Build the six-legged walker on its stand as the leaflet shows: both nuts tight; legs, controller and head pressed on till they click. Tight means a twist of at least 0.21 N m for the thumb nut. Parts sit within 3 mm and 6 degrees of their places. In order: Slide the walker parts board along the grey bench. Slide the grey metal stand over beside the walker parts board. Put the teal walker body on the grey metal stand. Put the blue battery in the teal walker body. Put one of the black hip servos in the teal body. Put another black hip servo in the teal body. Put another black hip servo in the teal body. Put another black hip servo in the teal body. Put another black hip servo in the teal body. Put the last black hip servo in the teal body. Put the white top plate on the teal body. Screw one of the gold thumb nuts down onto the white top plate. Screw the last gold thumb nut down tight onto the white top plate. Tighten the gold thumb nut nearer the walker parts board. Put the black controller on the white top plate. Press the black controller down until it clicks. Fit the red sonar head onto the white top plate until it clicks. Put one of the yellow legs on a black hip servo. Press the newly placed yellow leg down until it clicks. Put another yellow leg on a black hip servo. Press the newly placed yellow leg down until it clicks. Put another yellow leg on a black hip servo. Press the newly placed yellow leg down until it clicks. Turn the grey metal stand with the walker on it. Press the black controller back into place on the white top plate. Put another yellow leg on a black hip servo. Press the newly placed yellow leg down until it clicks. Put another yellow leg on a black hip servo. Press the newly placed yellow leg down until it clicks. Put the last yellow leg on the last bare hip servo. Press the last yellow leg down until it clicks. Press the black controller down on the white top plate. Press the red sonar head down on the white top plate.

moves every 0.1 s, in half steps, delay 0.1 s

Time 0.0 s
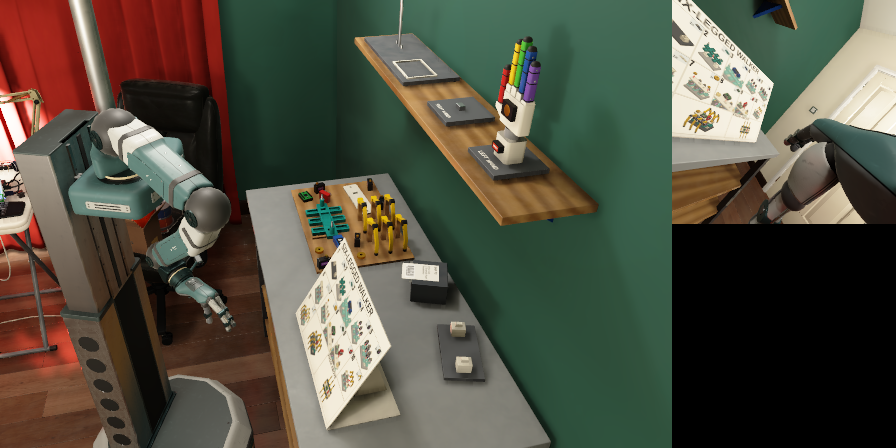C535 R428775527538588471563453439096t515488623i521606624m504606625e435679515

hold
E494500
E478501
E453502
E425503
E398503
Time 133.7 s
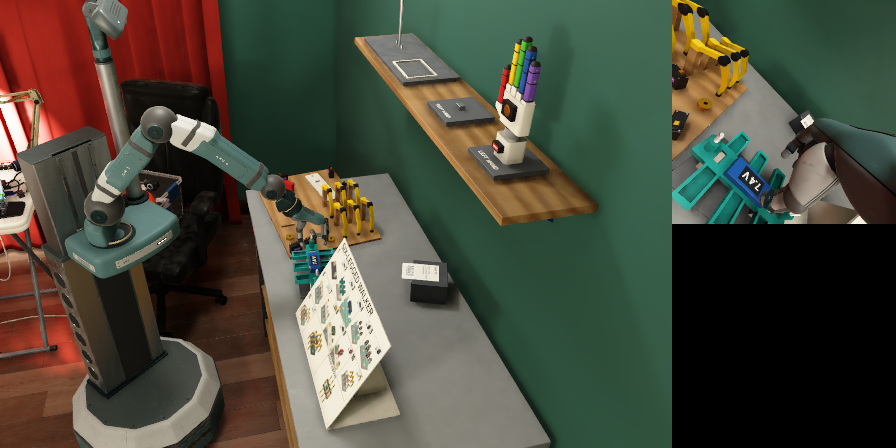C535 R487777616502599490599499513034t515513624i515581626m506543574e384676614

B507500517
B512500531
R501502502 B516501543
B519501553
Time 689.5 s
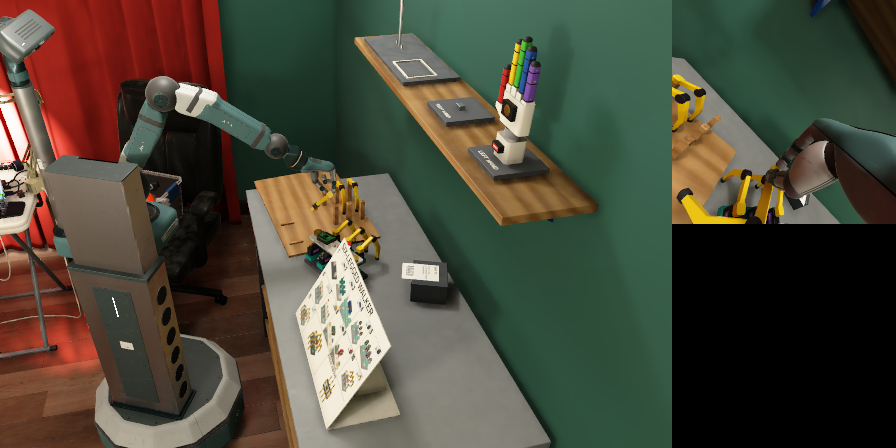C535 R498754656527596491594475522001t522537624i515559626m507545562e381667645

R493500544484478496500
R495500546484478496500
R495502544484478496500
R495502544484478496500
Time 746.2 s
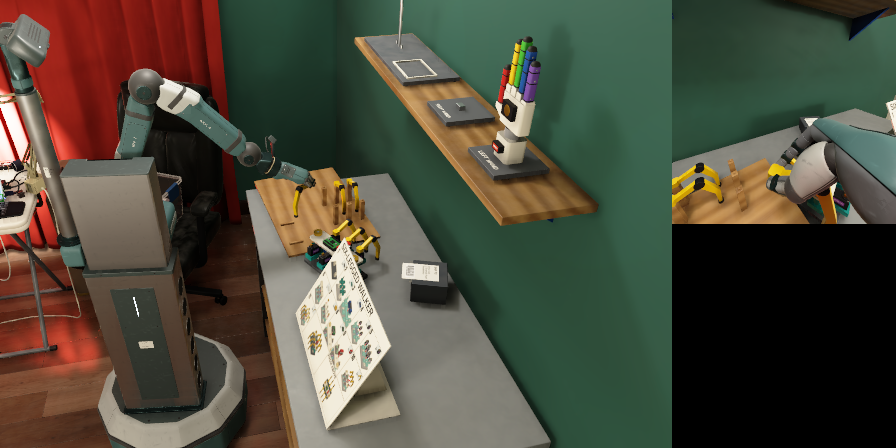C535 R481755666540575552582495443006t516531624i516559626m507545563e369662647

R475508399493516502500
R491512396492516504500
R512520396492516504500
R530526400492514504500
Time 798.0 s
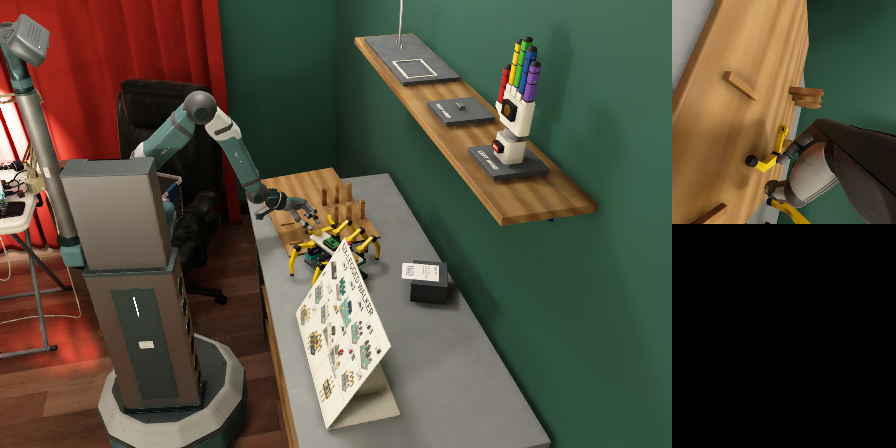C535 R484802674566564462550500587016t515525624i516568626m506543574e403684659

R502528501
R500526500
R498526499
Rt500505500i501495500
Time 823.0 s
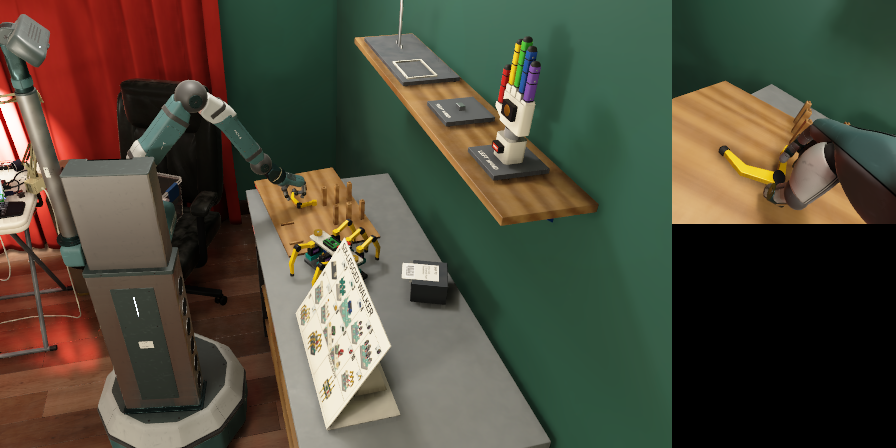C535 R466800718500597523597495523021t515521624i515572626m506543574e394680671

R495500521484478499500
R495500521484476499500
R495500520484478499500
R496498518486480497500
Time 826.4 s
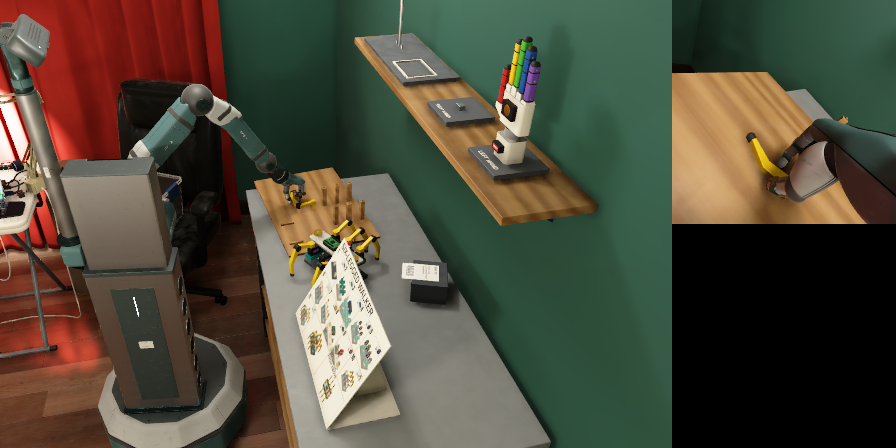C535 R465808724499600503587500549009t515530625i515563626m506543574e397685677

Rt501508498m500500497
Rt501507498m500500497
hold
Rm500500497
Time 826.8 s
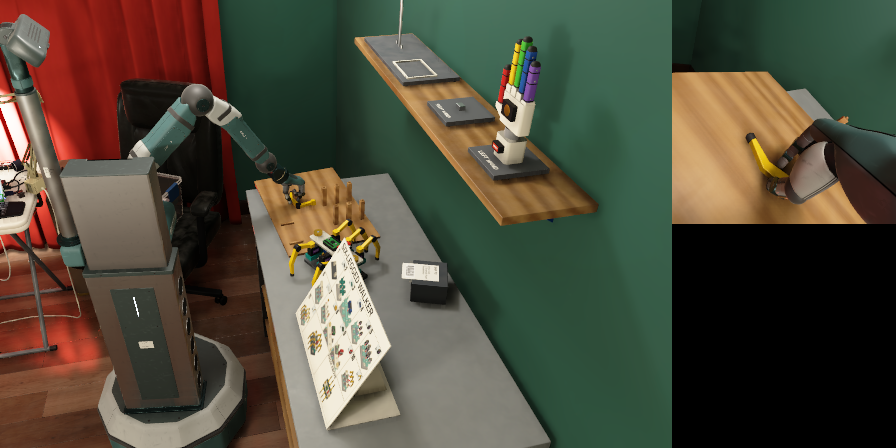C535 R465808724499600503587500549008t515530624i515562625m506544570e397685677

hold
R498502499502502501500i501493499m500500497
R501502498505508504500
R501502498509514505500m500500497
R501504498511518506500
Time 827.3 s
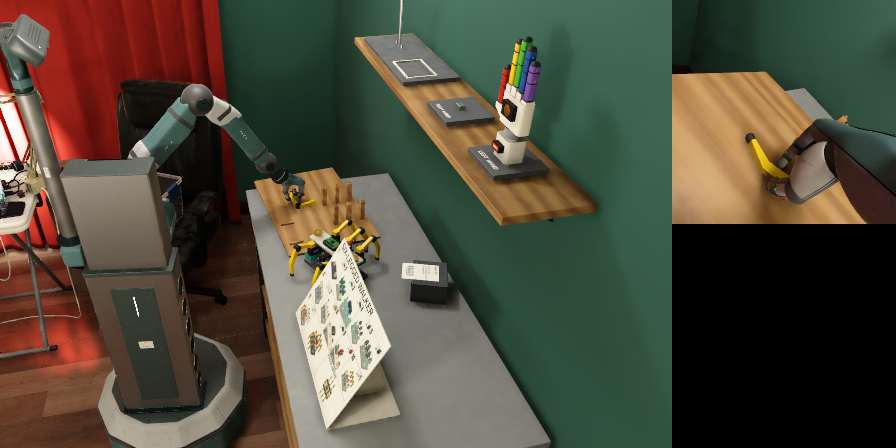C535 R464808724498600505588500547008t515530624i515562626m507544567e397685677

R501502496513520506500
R499502496513520506500
R499502496513520505500
R499504496513520505500
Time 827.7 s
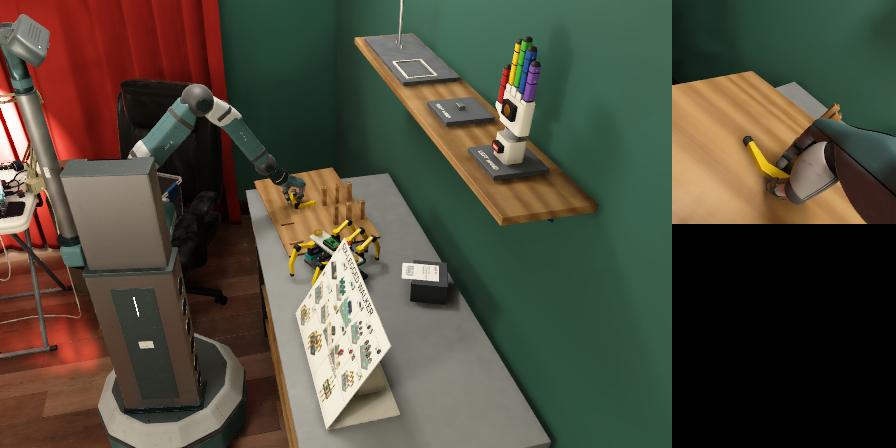C535 R464808724495599514594500534009t515529624i516562626m507544565e397685676

R501504496513520505500
R499504496515520505500
R499504496516520503500
R499504497516518503500
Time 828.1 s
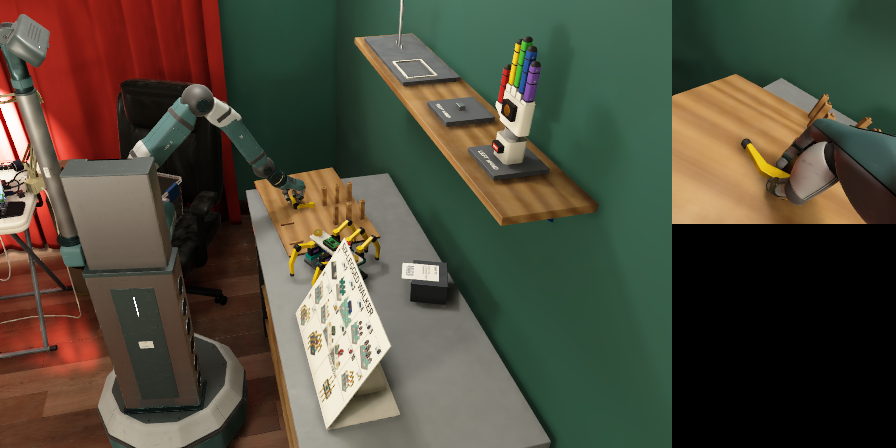C535 R465808724495596526598500520009t515529624i516562626m507544565e397685676

R499504497516518503500
R499504497516518503500
R497504497516518501500
R498504495516518501500
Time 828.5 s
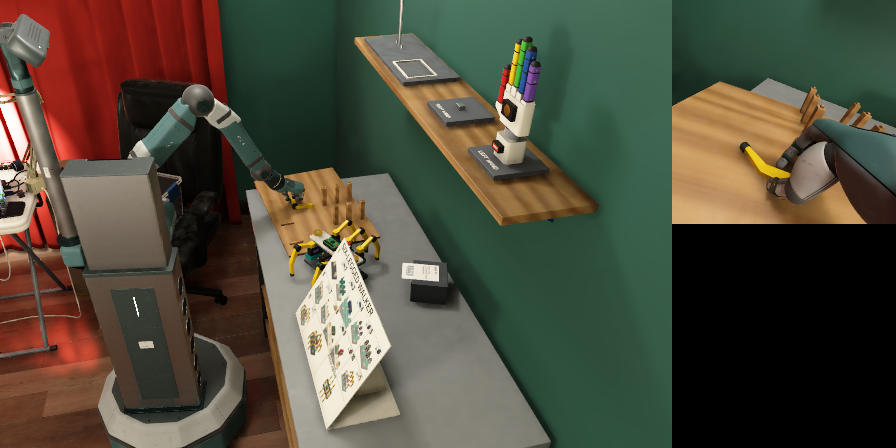C535 R465808724498593537600500507008t515529624i516562626m507544565e398685676

R499506496515514501500
R499504497513512500500
R498504499508508501500
hold
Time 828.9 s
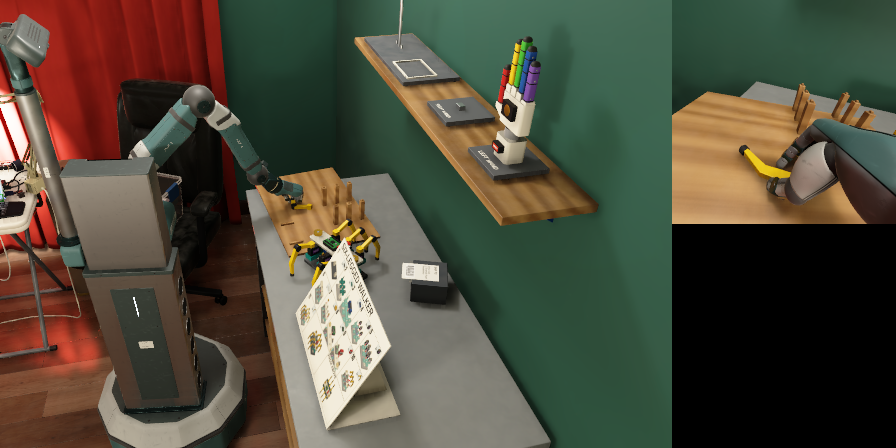C535 R464808723502588548600500496008t515529624i516562626m507544565e398686676

hold
R500504500500500500500
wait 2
Rt501504499i500497499
Rt499500500i500499500
Rt500498500i500502500
Rt500496500i500504500
Rt500493500i500510499m500500502
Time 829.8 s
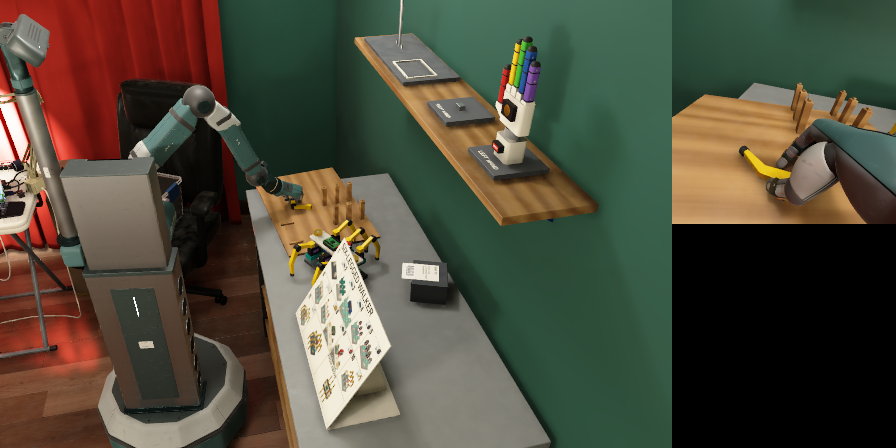C535 R464808723503587549600500495010t515528624i516562626m507544565e398686676

Rt500492500i499510499m500498504
Rt500492500m500500507
Rt499493501i499505500m500500506
R500494500t499498501i500504500m500501505
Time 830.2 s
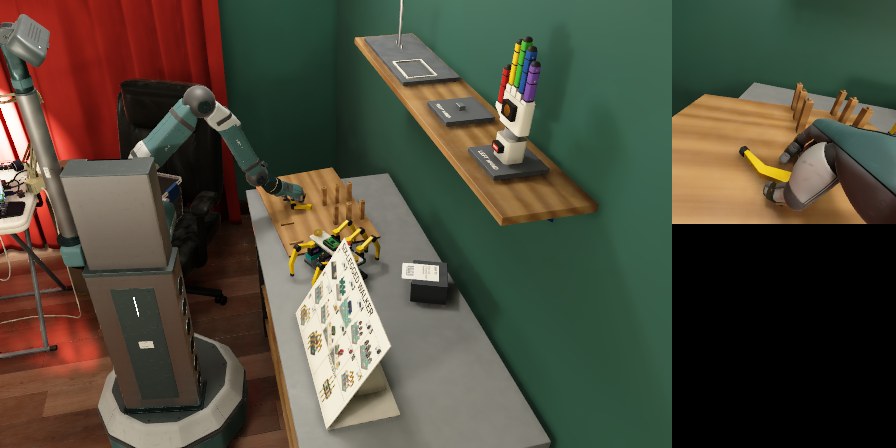C535 R464808723503587549600500495020t516522624i515571625m507543570e398686676

R500478500t499505500i500498500m500500502
R503468497503504499500t500503500i500499500
R506468487507508498500t500490502i500510503
R510478478512512496500t500474501i500525501m500500501
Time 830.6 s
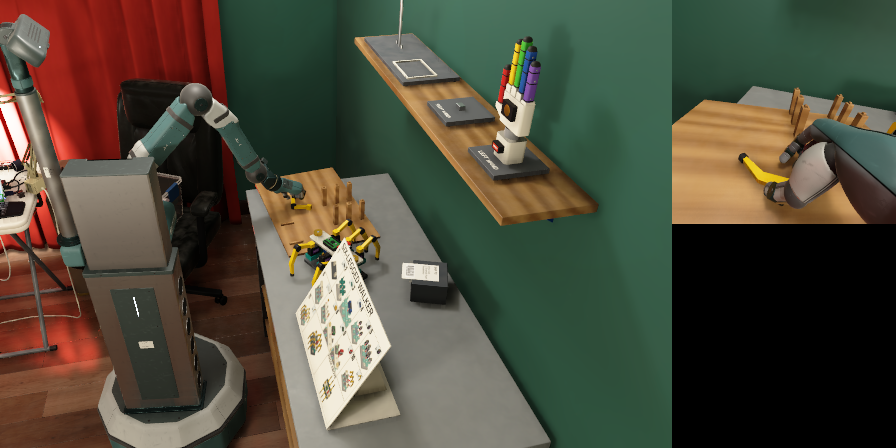C535 R465804723504586550600500493020t515523624i515572625m507543573e396684674

R511488474514516496500t500472499i500526499
R512494472515516494500t500480498i500517498
R513496473515516494500
R513496473515516494500
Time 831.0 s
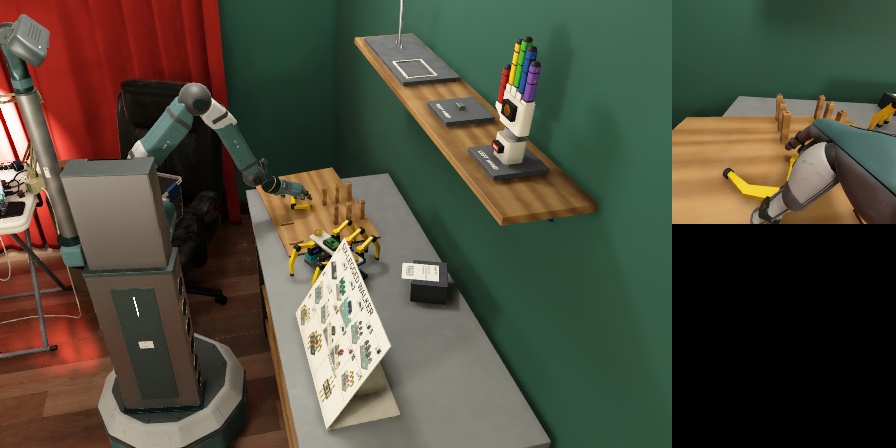C535 R467801718512581558598498482064t515493625i515601625m507543574e396682672

R512496472514514496500
R510498476514512496500
R508498482511510498500
R505500487507506498500
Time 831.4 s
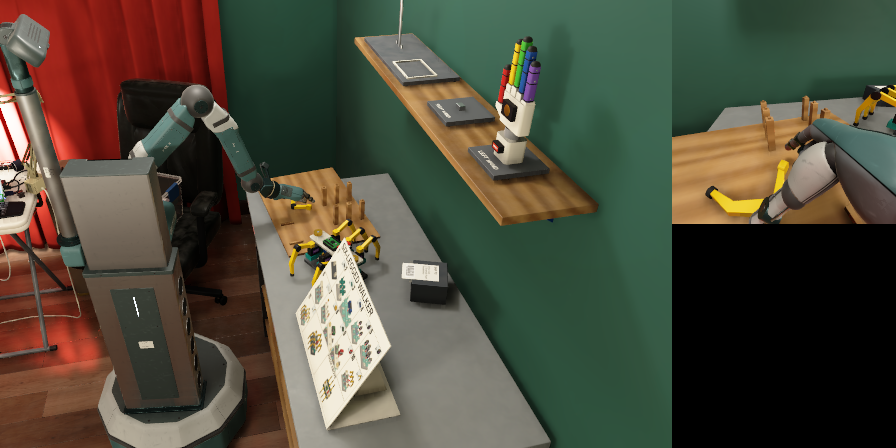C535 R470800713521574564596497472065t515492624i515600626m507543574e398683670

R503500492
hold
hold
R500498500500500500500
hold
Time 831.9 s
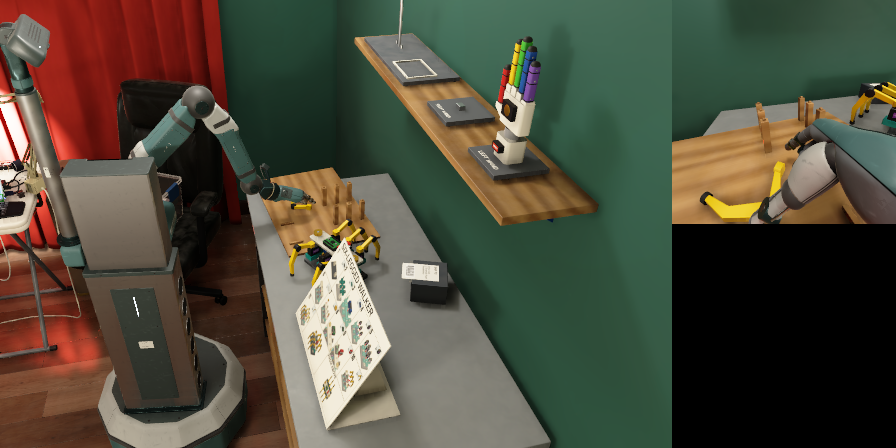C535 R471800712523572565595497470065t515492624i515600626m507543574e399684669

R500500500
hold
hold
R501502503496498501500
R501506504491494501500
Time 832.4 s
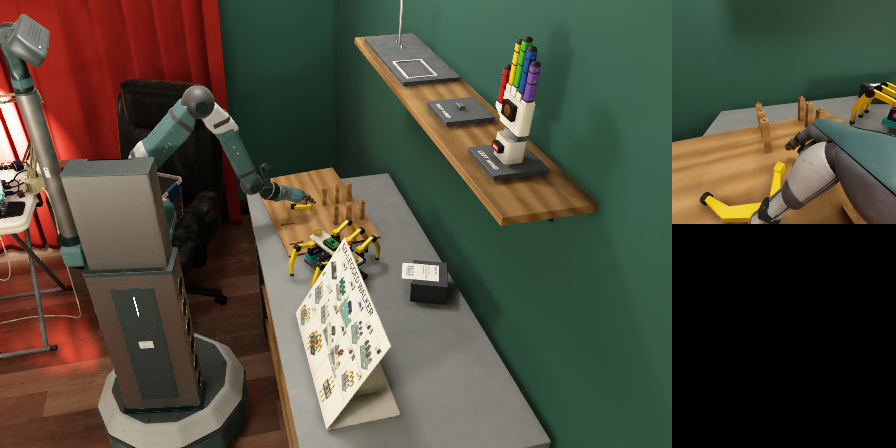C535 R471800712522572565595497470065t515492624i515600626m507543574e399684669

R501508504489492502500
R501508504486492504500
R501508504486492504500
R501510504488492504500
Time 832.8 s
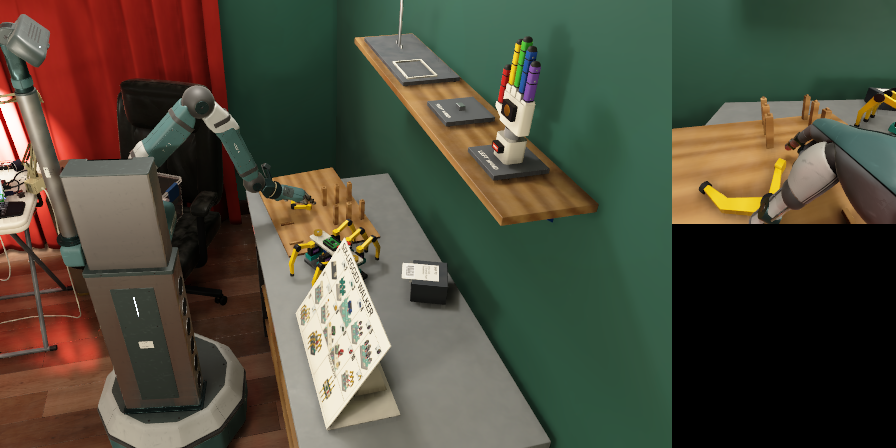C535 R471801712517578560597497476065t515492624i515600626m507543574e399684669

R501516504489492502500
R501522504491494501500
R499526502
R498524499
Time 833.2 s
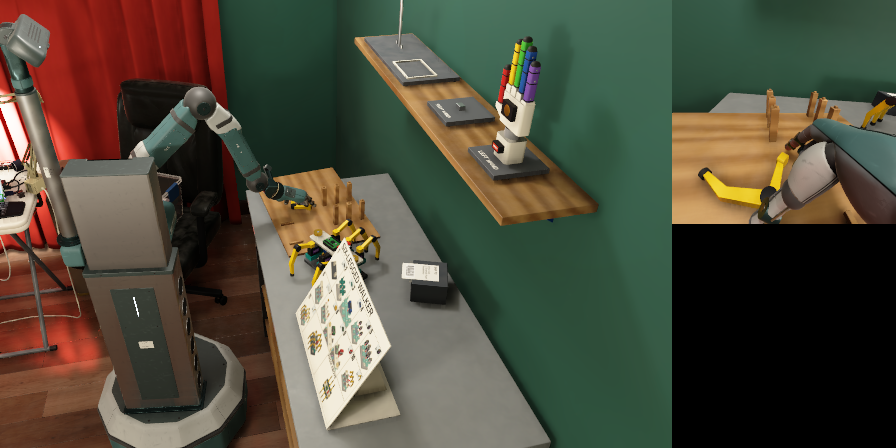C535 R471806713513583555598497481065t515492624i515600626m507543574e400685670

R500514500500500500500
hold
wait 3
Rt500512500i500491500
hold
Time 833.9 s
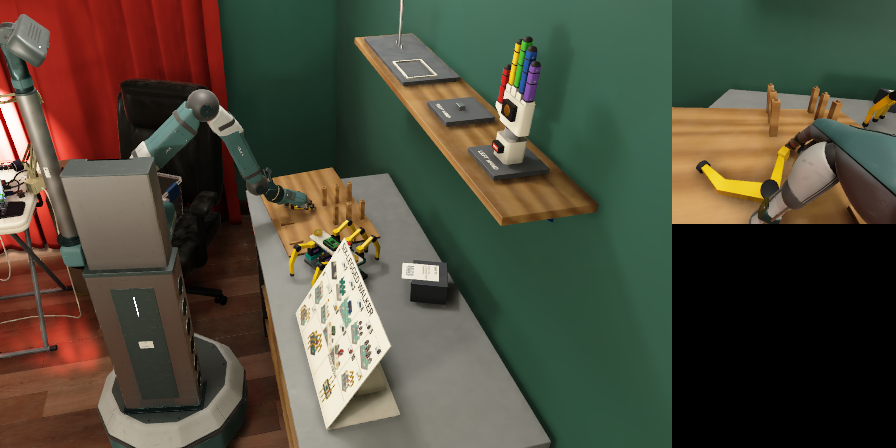C535 R471808713513583555598497481065t515492624i515600626m507543574e402687671

Rt500510500i500492500
Rt499502500i500499500
Rt500508502i501492502m500500497
Rt500515502i501485502
